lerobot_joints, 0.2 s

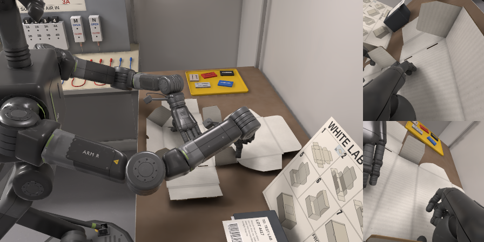R joints 73 23 -52 54 86 -72 -49, 642 -131 41, 6 5 -100, 38 92 7, 28, tips 12 17 106, 16 77 107, 6 44 75, -10 40 66, -21 39 59. L joints 60 24 -59 94 72 -69 -19, 476 -7 -3, 2 -3 -100, -25 97 -3, 96, tips 15 37 105, 21 -130 107, 4 -130 108, -13 -130 104, -31 -125 83. Torso joints 276. Base. Camera 302 -920 720, 16 82 -56, 98 -20 -1
{"right_j1.pos": 72.9, "right_j2.pos": 22.7, "right_j3.pos": -51.6, "right_j4.pos": 53.6, "right_j5.pos": 85.5, "right_j6.pos": -71.7, "right_j7.pos": -49.0, "right_grip.pos": 29, "right_thumb_x.pos": 12.2, "right_thumb_y.pos": 17.3, "right_thumb_z.pos": 106.4, "right_index_x.pos": 16.1, "right_index_y.pos": 77.1, "right_index_z.pos": 107.2, "right_middle_x.pos": 6.0, "right_middle_y.pos": 43.8, "right_middle_z.pos": 74.5, "right_ring_x.pos": -9.8, "right_ring_y.pos": 40.2, "right_ring_z.pos": 66.4, "right_little_x.pos": -20.8, "right_little_y.pos": 39.3, "right_little_z.pos": 59.4, "left_j1.pos": 60.1, "left_j2.pos": 24.1, "left_j3.pos": -59.1, "left_j4.pos": 94.0, "left_j5.pos": 71.7, "left_j6.pos": -68.9, "left_j7.pos": -19.1, "left_grip.pos": 100, "left_thumb_x.pos": 14.9, "left_thumb_y.pos": 37.4, "left_thumb_z.pos": 104.7, "left_index_x.pos": 21.4, "left_index_y.pos": -129.6, "left_index_z.pos": 106.7, "left_middle_x.pos": 4.5, "left_middle_y.pos": -130.4, "left_middle_z.pos": 108.2, "left_ring_x.pos": -12.5, "left_ring_y.pos": -130.3, "left_ring_z.pos": 104.2, "left_little_x.pos": -30.6, "left_little_y.pos": -124.9, "left_little_z.pos": 83.5, "t1.pos": 275.5, "forward.pos": 0.0, "left.pos": 0.0, "turn_left.pos": 0.0}

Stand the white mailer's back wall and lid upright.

{"right_j1.pos": 72.5, "right_j2.pos": 24.5, "right_j3.pos": -51.5, "right_j4.pos": 58.7, "right_j5.pos": 85.4, "right_j6.pos": -72.6, "right_j7.pos": -48.9, "right_grip.pos": 30, "right_thumb_x.pos": 16.6, "right_thumb_y.pos": 16.0, "right_thumb_z.pos": 106.6, "right_index_x.pos": 16.2, "right_index_y.pos": 77.4, "right_index_z.pos": 107.1, "right_middle_x.pos": 6.8, "right_middle_y.pos": 43.7, "right_middle_z.pos": 74.1, "right_ring_x.pos": -9.8, "right_ring_y.pos": 40.5, "right_ring_z.pos": 65.6, "right_little_x.pos": -21.3, "right_little_y.pos": 39.5, "right_little_z.pos": 59.9, "left_j1.pos": 59.8, "left_j2.pos": 23.8, "left_j3.pos": -60.0, "left_j4.pos": 92.9, "left_j5.pos": 71.6, "left_j6.pos": -69.5, "left_j7.pos": -19.8, "left_grip.pos": 100, "left_thumb_x.pos": 12.6, "left_thumb_y.pos": 31.3, "left_thumb_z.pos": 109.1, "left_index_x.pos": 21.1, "left_index_y.pos": -129.8, "left_index_z.pos": 107.2, "left_middle_x.pos": 5.4, "left_middle_y.pos": -111.2, "left_middle_z.pos": 116.6, "left_ring_x.pos": -12.5, "left_ring_y.pos": -130.5, "left_ring_z.pos": 104.1, "left_little_x.pos": -30.5, "left_little_y.pos": -125.2, "left_little_z.pos": 83.7, "t1.pos": 274.9, "forward.pos": -0.1, "left.pos": -0.1, "turn_left.pos": 0.0}
